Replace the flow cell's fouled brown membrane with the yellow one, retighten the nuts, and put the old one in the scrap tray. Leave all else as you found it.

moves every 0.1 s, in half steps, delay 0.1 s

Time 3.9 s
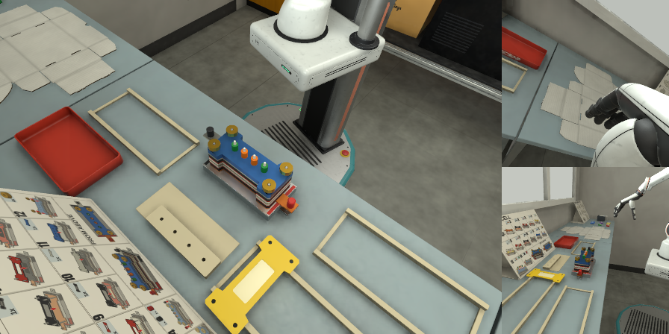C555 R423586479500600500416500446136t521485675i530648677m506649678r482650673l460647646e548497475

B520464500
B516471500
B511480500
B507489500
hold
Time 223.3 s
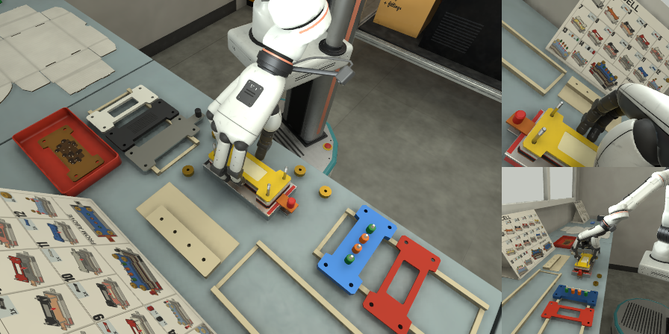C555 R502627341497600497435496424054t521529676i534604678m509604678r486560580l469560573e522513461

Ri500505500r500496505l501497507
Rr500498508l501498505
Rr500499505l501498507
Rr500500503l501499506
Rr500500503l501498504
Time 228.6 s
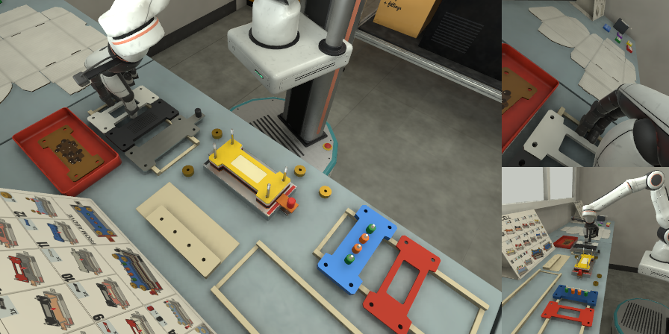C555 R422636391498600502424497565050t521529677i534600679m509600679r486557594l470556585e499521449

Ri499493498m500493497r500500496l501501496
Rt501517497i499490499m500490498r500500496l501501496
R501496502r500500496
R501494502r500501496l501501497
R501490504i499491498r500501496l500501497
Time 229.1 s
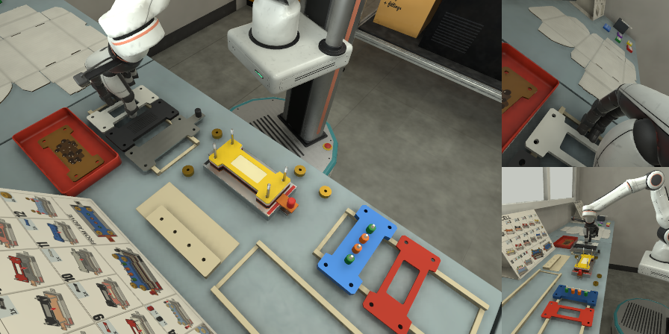C555 R423636391498600502424497565049t522531677i534602678m509601678r486557587l470557578e499521449

R501486504
R501482502r500501496l500501497
R500480500
R499480502
R501484502r499502498l500501498
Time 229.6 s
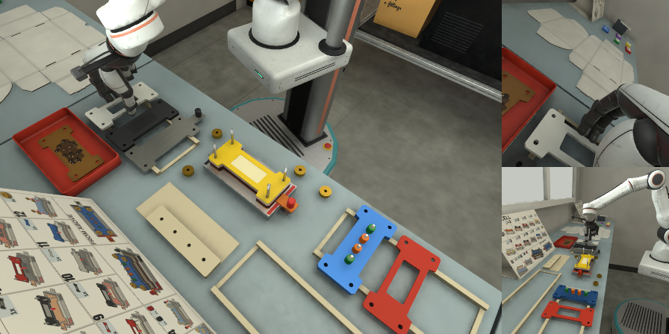C555 R423632391498600502424497565049t521531677i534601678m509601678r486558581l469559574e500520450

R501490502
hold
hold
R506486500500496500500
R514474494500492500500
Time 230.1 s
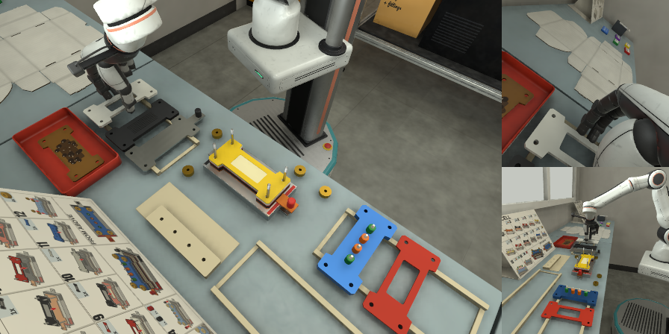C555 R423630391498600502424497565049t521531677i534601678m509601678r486560580l469560572e500520451

R534466480500482500500
R555464467500470500500
R574462456500458500500
R590464446500450500500
R594464443500448500500
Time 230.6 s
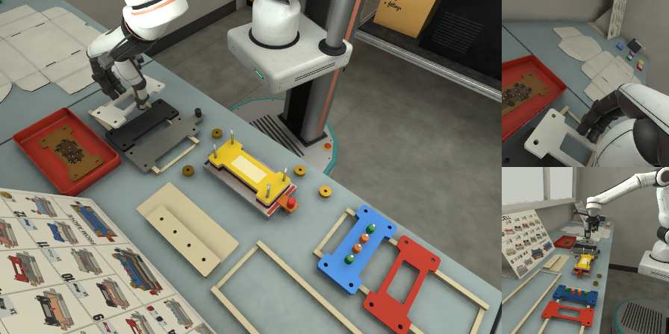C555 R434622384497600502411497545049t521531677i534601678m509601678r486560580l469560572e508516457

R597464442499446498500
R594464443499446498500
R594464443499446498500
R596466443499446498500
R599470442499446498500
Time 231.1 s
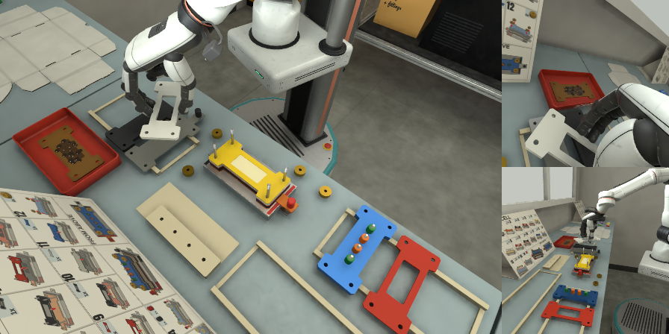C555 R461613367496600501400496496049t521531677i534601678m509601678r486560580l469560572e518512466

R599478440499446498500
R600486438499444496500
R600492438499444496500
R593496440497446497500
R580506449497454497500
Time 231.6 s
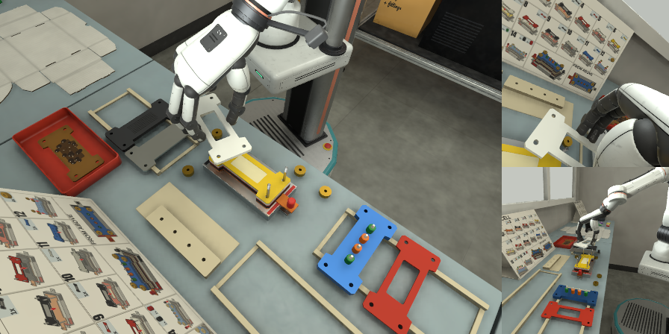C555 R488608350496600501416497446049t521531677i534601678m509601678r486560580l469560572e521511469

R562516461497464497500
R535524477497478497500
R513524491
R500514500499498498500
hold
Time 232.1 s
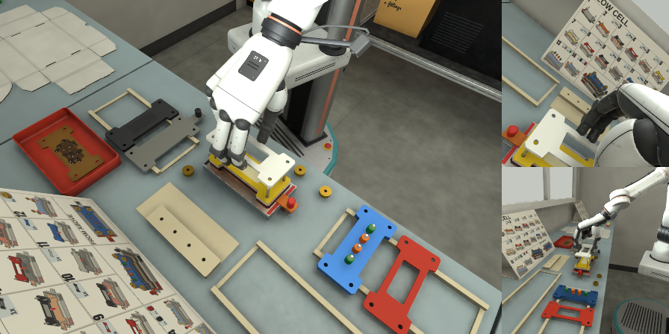C555 R503613341496600499435497424049t521531677i534601678m509601678r486560580l469560572e522512466

hold
R499498502
hold
R499500502498500499500t500518496r500502499
R500504500
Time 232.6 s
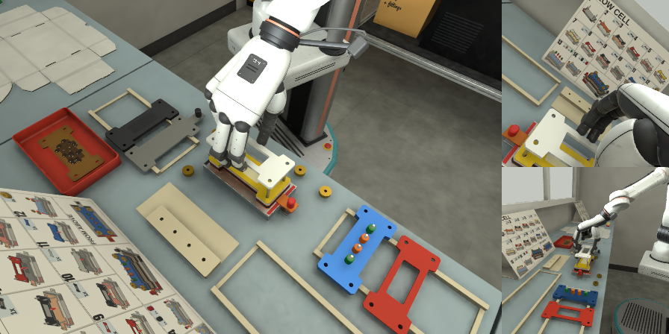C555 R503614340497600499435497424049t521531677i534601678m509601678r486560580l469560572e522512466

R500506500
R499508502
R499508504
R499508502
R499508502
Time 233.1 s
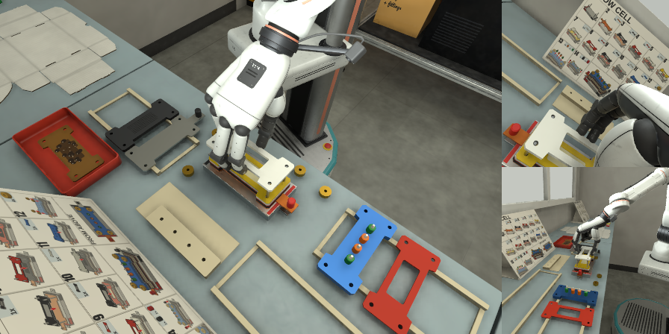C555 R503616340497600499435497424049t521531676i534601678m509601678r486561579l469560572e522512465

R499510502
R499510502
R499508502
R499506502
R499506502
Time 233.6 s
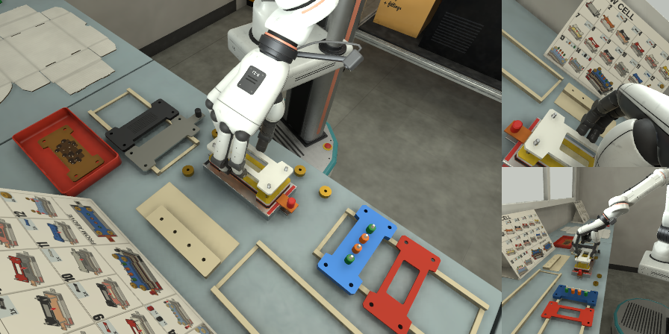C555 R503619340497600499435497424049t521531676i533601678m509601678r486561579l469560572e522512464

R499508502
R499510502
R499510502
R499510502
R499508502
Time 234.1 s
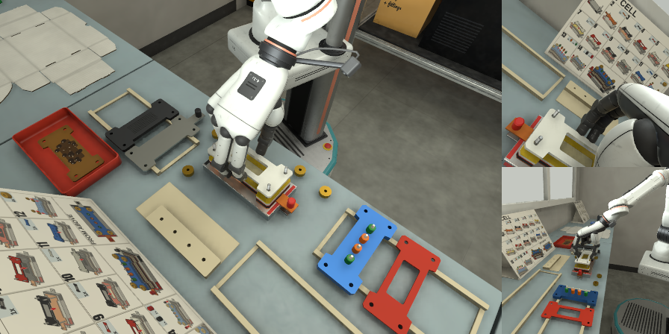C555 R503622340497600499435497424049t521531676i533601678m509601678r486561579l469560572e522513462

R499508502
R499508502
R499508502
R499508502
R499508502
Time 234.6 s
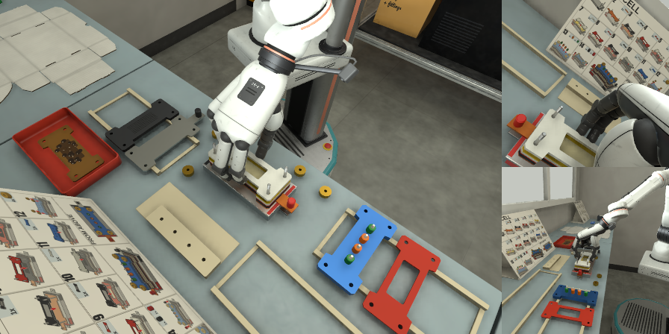C555 R503625340497600499435497424049t521531676i533601678m509601678r486561579l469560572e522513461

hold
hold
hold
Rt501509499i500496500m500496499
Rt500499500i500499500m500499500
